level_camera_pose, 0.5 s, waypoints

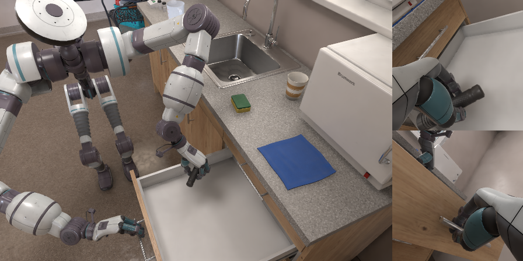R -244 1058 468, 81 59 -4, 59 -81 -3, 0, tips 21 52 151, 34 62 154, 5 76 155. L -16 965 688, 0 100 1, -95 -1 31, 22, tips 22 -35 153, 30 -76 155, 6 -78 154. Camera 1705, -1 71 70, 100 1 0
R439765367581559496559419497000t500500500i500500500m500500500 L496741422500600501405499531022t500500500i500500500m500500500

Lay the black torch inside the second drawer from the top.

R438764367581559496559419497000t507523490i496486493m500492496 L496761413500600500405500531007t504473492i499520493m500509496
